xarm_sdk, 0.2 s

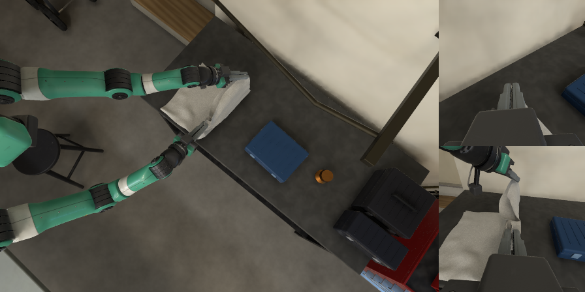R 538 122 175, 60 68 -43, 75 -66 0, 3. L 710 312 190, 83 21 -51, 24 -97 0, 3. Base. Camera 587 -144 1139, 0 19 -98, 100 -6 -1
right.set_servo_cartesian([538.1, 121.6, 175.4, -179.5, -64.3, 48.0])
right.set_gripper_position(36)
left.set_servo_cartesian([710.4, 311.8, 189.7, -179.7, -59.3, 13.7])
left.set_gripper_position(28)
base.move(0.0, 0.0, 0.0)

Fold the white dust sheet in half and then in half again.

right.set_servo_cartesian([537.8, 121.0, 175.3, -179.5, -64.2, 48.0])
right.set_gripper_position(0)
left.set_servo_cartesian([709.2, 310.0, 189.6, -179.8, -63.6, 18.6])
left.set_gripper_position(0)
base.move(0.0, -0.1, 0.0)
